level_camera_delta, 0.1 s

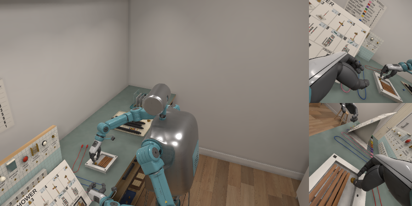R -344 1076 1203, -1 100 0, -52 0 -86, 5, tips 16 33 124, 16 61 125, 7 46 63. L -260 1014 926, -4 26 96, 100 0 4, 31, tips 15 -23 125, 21 -70 125, 4 -70 125. Base. Camera 1125, 3 46 89, 100 -6 0

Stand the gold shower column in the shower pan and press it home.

R506469510500509500508t500495500i500505500m500498508 L500500500500500500499t500500500i500500500m500500500 B500500500
